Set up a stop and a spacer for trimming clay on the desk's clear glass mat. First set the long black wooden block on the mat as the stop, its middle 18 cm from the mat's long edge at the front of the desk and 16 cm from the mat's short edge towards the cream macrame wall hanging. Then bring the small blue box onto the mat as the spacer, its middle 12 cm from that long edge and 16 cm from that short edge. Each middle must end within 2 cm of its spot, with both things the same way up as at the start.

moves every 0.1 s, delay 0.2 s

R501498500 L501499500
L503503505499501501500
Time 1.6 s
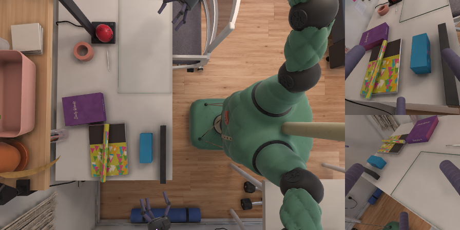C588 R498694353437525426423498564102e571607363 L482697172469536588595502533102e552606136

L505510512497503502488
R501499499 L508518520494506504500
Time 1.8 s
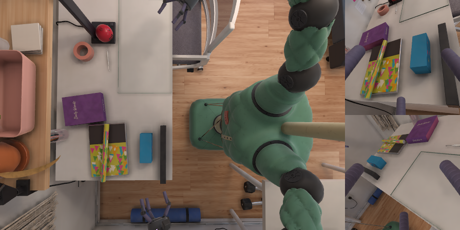C588 R498694353437525426423498564102e571607363 L482697172469536588594502533102e552606136

L510523525490510506479
L511525526488514509500
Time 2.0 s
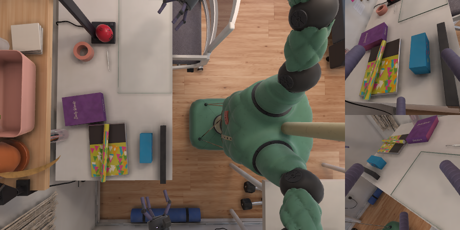C588 R498694353437525426423498564102e571607363 L482699174470537588595504531102e551606137

L511525526486516510474
L510525525486517511500
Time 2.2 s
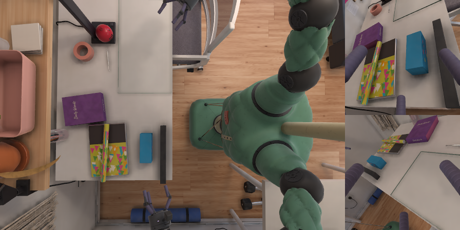C588 R498694353437525426424498564102e571607363 L484703178473541587596508526091e550607138

L510524525485518511491
L510524524486518511500
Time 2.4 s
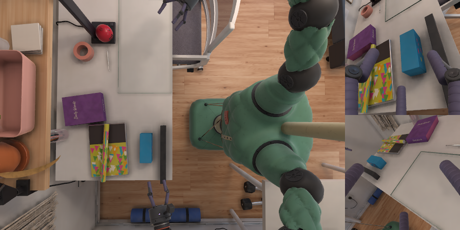C588 R498694353437525426424498564102e571607363 L485707182478546586597515516072e548607139

L510524524486518511491
L510524523487519511500
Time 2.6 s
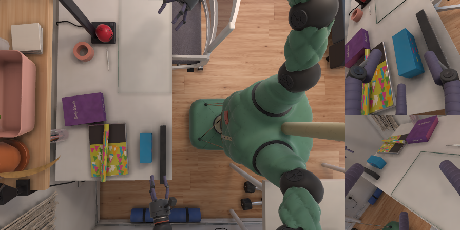C588 R498694353437525426424498564102e571607363 L487712187485553584597524503062e545608143

L510524523487519511500
L510526524488518510500
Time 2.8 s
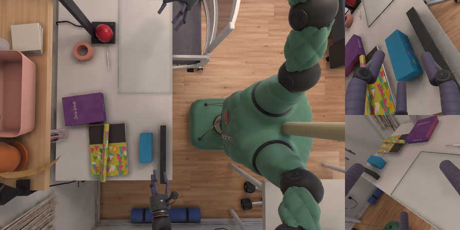C588 R498694353437525426424498564102e571607363 L488715190489557582596528494055e544608144

L511530528489516509500
L511531529492512507500
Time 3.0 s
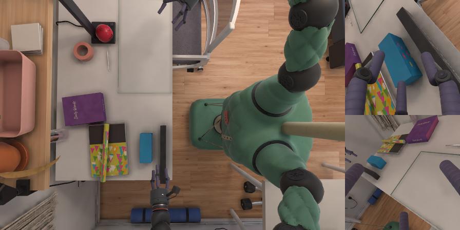C588 R498694353437525426424498564102e571607363 L489720194495563577592533479055e541609147

L510528526
L508520518
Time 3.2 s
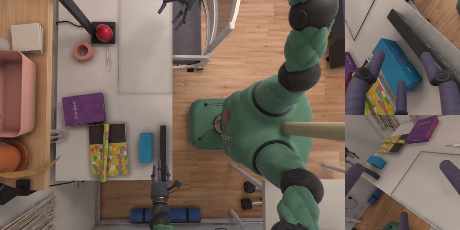C588 R498694353437525426424498564102e571607363 L490724198497566575589535472055e540609149

L505511510
L503504504
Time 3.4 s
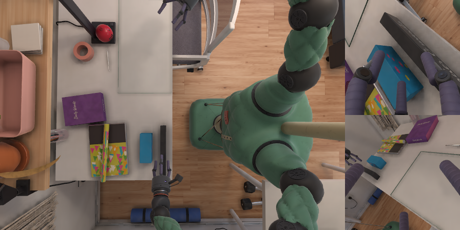C588 R498694353437525426424498564102e571607363 L492729202499568573587536468056e538611151

hold
hold
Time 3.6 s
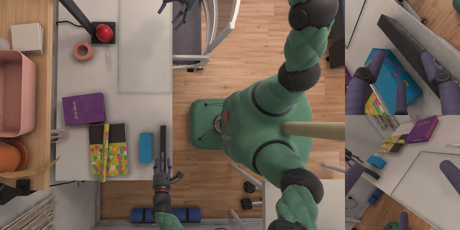C588 R498694353437525426423498564102e571607363 L492730204499568573587537467056e537613152

hold
hold
hold
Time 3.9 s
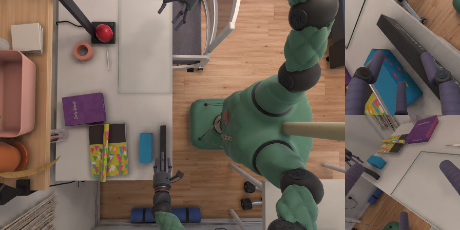C588 R498694353437525426423498564102e571607363 L492731204499568573587537467056e536613152

L501497499
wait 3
L501501500
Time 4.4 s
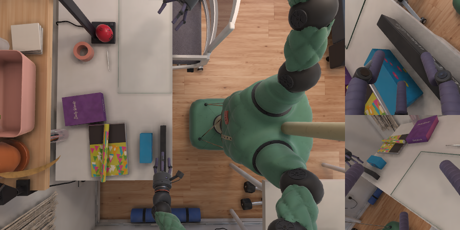C588 R498694353437525426423498564102e571607363 L492730204499568573587537468055e537613152

L502510503
L502520508500501500500
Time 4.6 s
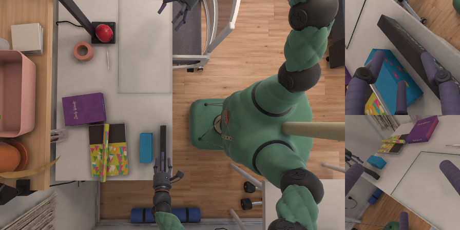C588 R498694353437525426423498564102e571607363 L492730204499568573587537468055e537613152

L502527511
L501529511
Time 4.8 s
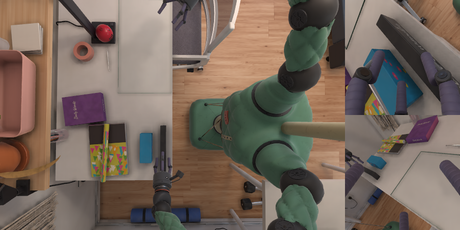C588 R498694353437525426423498564102e571607363 L493733205499568573587537467055e536615152

L500527509
L501523507500500500460
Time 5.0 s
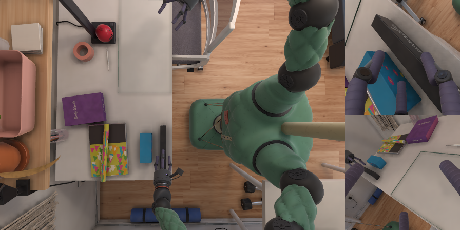C588 R498694353437525426424498564102e571607363 L493738207499568573587536467055e533619153

L501515504
L501508502
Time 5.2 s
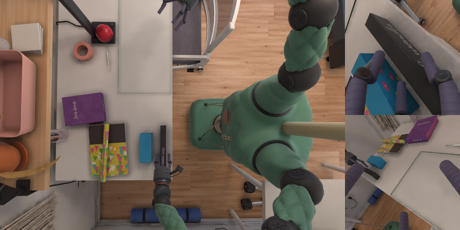C588 R498694353437525426424498564102e571607363 L493741208500568573587536467056e533621153

hold
hold
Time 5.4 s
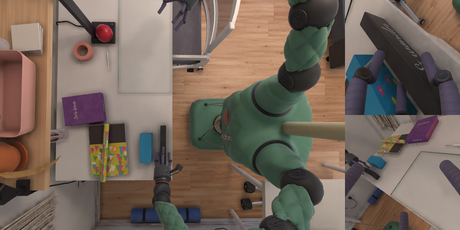C588 R498694353437525426423498564102e571607363 L493744209500568573587536467055e531624154

hold
hold
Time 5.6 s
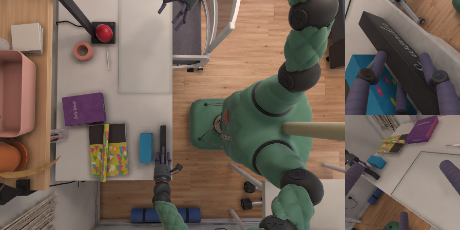C588 R498694353437525426423498564102e571607363 L493744209500568573587536467044e531624154

L501499500
hold
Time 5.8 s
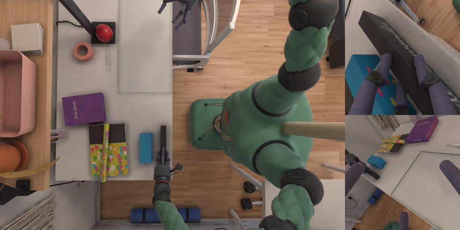C588 R498694353437525426423498564102e571607363 L492744209500568573587536467035e531624154

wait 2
L501488500
L501474500
L501456504
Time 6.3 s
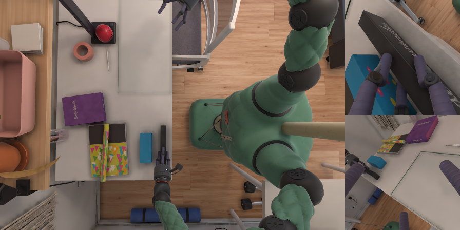C588 R498694353437525426423498564102e571607363 L492744209500568573587536467035e531624154

L501445508
L501451517
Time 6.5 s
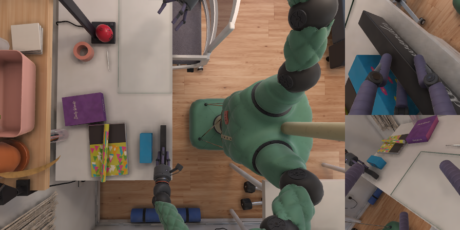C588 R498694353437525426423499564102e571607363 L492740209499568573587536467035e532622154

L501464522
L501480519
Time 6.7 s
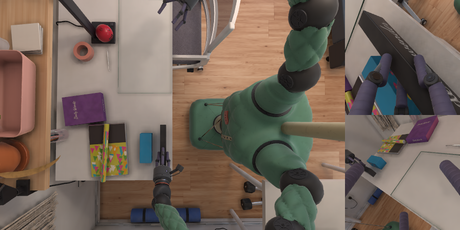C588 R498694353437525426423498564102e571607363 L492732211499569573587536467035e534616155

hold
hold
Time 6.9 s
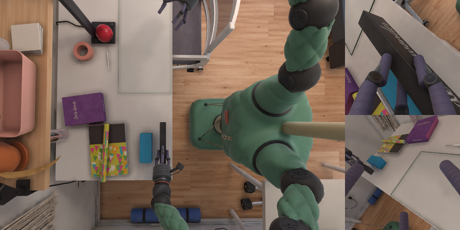C588 R498694353437525426423499564102e571607363 L493726215499569573587536467035e535609158

hold
hold
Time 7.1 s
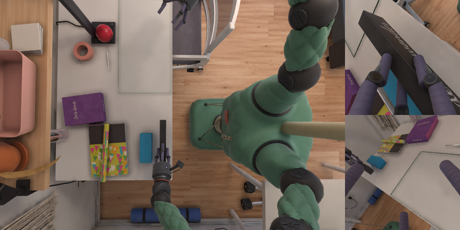C588 R498694353437525426423499564102e571607363 L492726216500568573587536467035e535609159

hold
L498498511
L494498524
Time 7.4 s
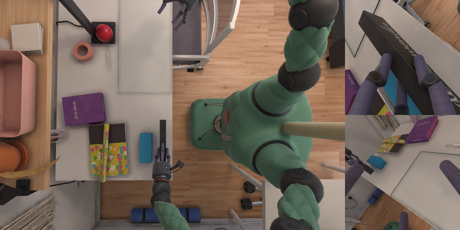C588 R498694353437525426423498564102e571607363 L492726216500568573587536467035e535608159

L488498542
L484498555
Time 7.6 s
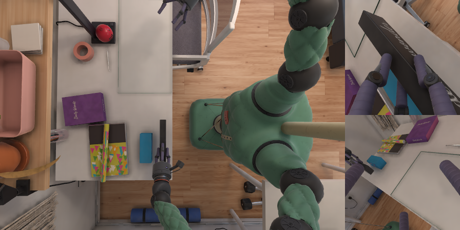C588 R498694353437525426423498564102e571607363 L492726217499568573587536467035e535608159

L481498565
L480498570
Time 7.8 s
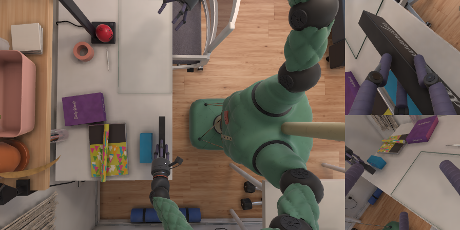C588 R498694353437525426424498564102e571607363 L491726222500568573587536467035e533609162

L479497572
L479497573
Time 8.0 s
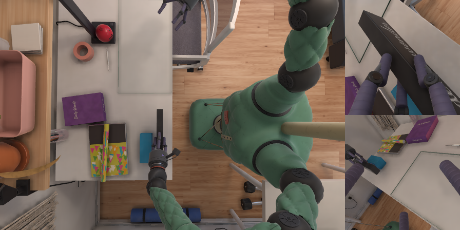C588 R498694353437525426424498564102e571607363 L488726232500568573587536466035e530610169

L479497573
L479497573
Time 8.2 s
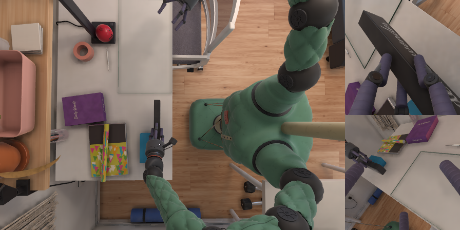C588 R498694353437525426424498564102e571607363 L484726243500568573587536466035e527611176

L479497573
L479497573
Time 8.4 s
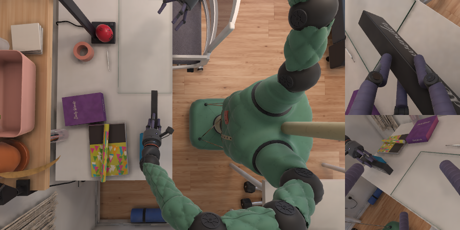C588 R498694353437525426424498564102e571607363 L480726254500568573587536466035e525612184

L479497573
L478497573
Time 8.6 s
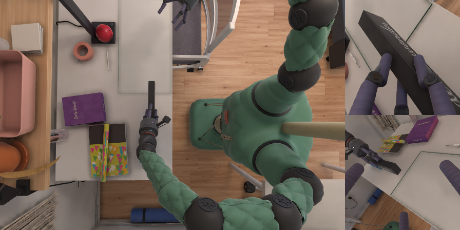C588 R498694353437525426424498564102e571606363 L476726269500568573587536466035e522616196

L478497573
L479497573
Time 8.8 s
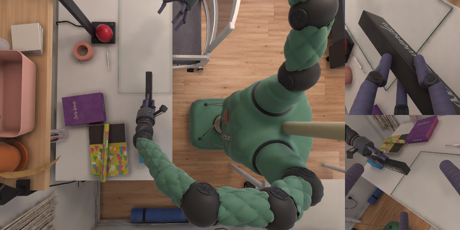C588 R498694353437525426424498564102e571606363 L473726277500568573587536466035e521617201

L479497573
L479497573
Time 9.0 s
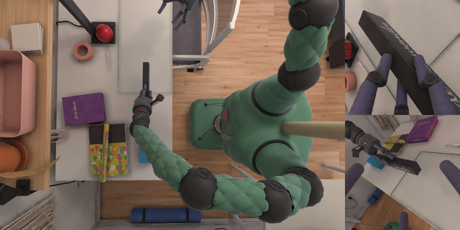C588 R498694353437525426424498564102e571606363 L470726289500568573587536466035e520621209

L478500573
L479505571
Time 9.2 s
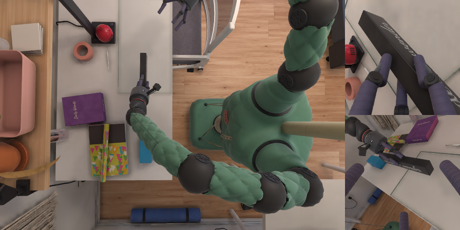C588 R498694353437525426424498564102e571606363 L466726300500568573587536466035e519625217

L483517560
L487529546
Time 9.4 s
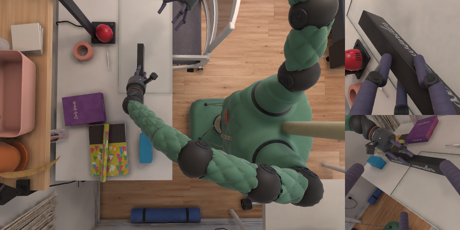C588 R498694353437525426424498564102e571606363 L463726312500568573587536466035e519631226

L492535529
L495535514
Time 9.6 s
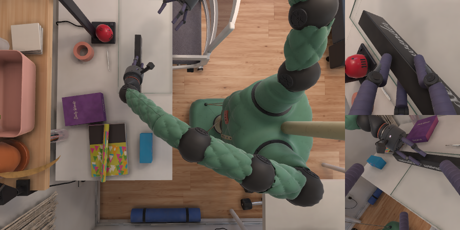C588 R498694353437525426424498564102e571606363 L459728322501569573587536466035e520640234

L498529505
L500522500500499501515
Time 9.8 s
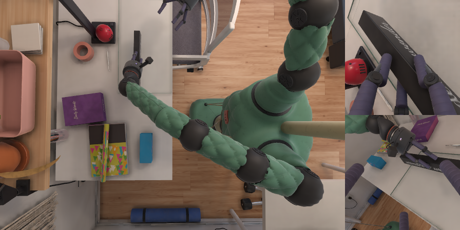C588 R498694354437525426424499564102e571606363 L457734328500569573587536466035e521651239

L501514498
hold
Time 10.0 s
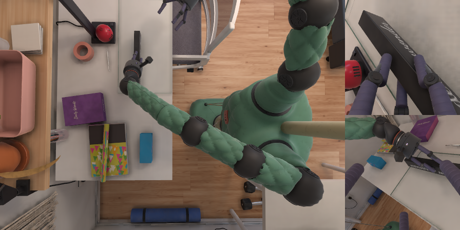C588 R498694353437525426424498564102e571606363 L457739330500568573587536466035e522659241

hold
L502499498
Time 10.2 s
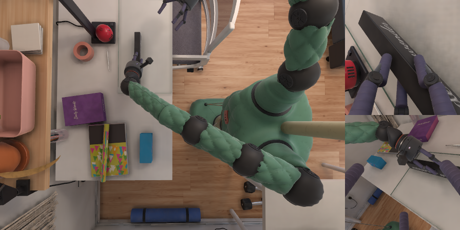C588 R498694353437525426424498564102e571606363 L457743330500568573587536467035e523663241

hold
hold
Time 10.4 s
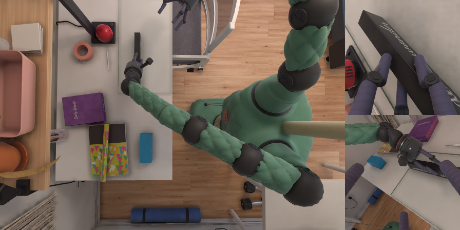C588 R498694353437525426424498564102e571606363 L457743330499568573587536467040e523663241

hold
hold
